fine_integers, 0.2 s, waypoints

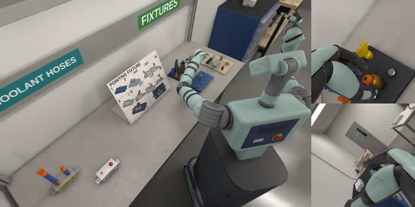R 502 -332 515, 98 8 17, 10 -99 -8, 81, tips 13 -10 103, 18 89 104, 3 90 105. L 676 144 53, 0 0 -100, -85 -53 0, 28, tips 13 -19 104, 20 -60 105, 5 -60 105. Base. Camera -357 584 982, 61 -12 -78, -19 -98 0
50205,-33226,51540,-19439,-42,-23022,8060,1260,-1033,10330,1784,8897,10428,338,8962,10529,67604,14389,5315,-27489,15151,-14,2830,1268,-1894,10440,1972,-5980,10534,492,-5988,10496,0,0,0

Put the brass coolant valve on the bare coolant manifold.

50184,-33141,51567,-19435,-56,-23036,8060,1258,-1031,10331,1784,8896,10429,337,8961,10529,67588,14468,5281,-24889,19205,-34,2847,1284,-1862,10441,1971,-5986,10532,490,-5995,10492,4,-2,0
